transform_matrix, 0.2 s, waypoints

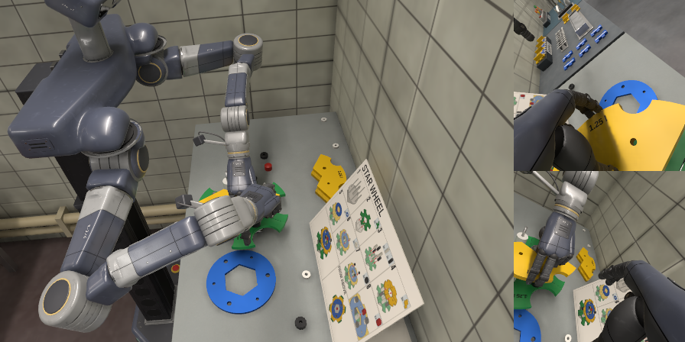R 370 -298 315, 10 19 -98, 46 86 21, 96, tips 15 -12 123, 24 106 124, 6 106 126, -10 40 66, -21 39 60. L 314 -137 187, 0 0 -100, 0 100 0, 77, tips 14 -2 125, 24 -94 126, 6 -94 125, -10 -43 56, -19 -37 58. Base. Camera 390 -835 974, -2 72 -69, 100 -5 -7
right matrix: -0.885 0.456 0.098 0.370 0.466 0.864 0.191 -0.298 0.003 0.214 -0.977 0.315; gripper: 0.096; thumb: 0.015 -0.012 0.123; index: 0.024 0.106 0.124; middle: 0.006 0.106 0.126; ring: -0.010 0.040 0.066; little: -0.021 0.039 0.060
left matrix: -1.000 -0.004 -0.001 0.314 -0.004 1.000 -0.002 -0.137 0.001 -0.002 -1.000 0.187; gripper: 0.077; thumb: 0.014 -0.002 0.125; index: 0.024 -0.094 0.126; middle: 0.006 -0.094 0.125; ring: -0.010 -0.043 0.056; little: -0.019 -0.037 0.058
base: 0.000 0.000 0.000

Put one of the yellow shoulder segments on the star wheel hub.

right matrix: -0.885 0.456 0.098 0.370 0.466 0.864 0.190 -0.298 0.002 0.214 -0.977 0.315; middle: 0.006 0.105 0.126; ring: -0.010 0.040 0.065
left matrix: -1.000 -0.013 -0.014 0.314 -0.013 1.000 -0.003 -0.137 0.014 -0.003 -1.000 0.184; gripper: 0.062; thumb: 0.016 -0.045 0.119; index: 0.022 -0.071 0.126; middle: 0.006 -0.072 0.122; little: -0.019 -0.038 0.058
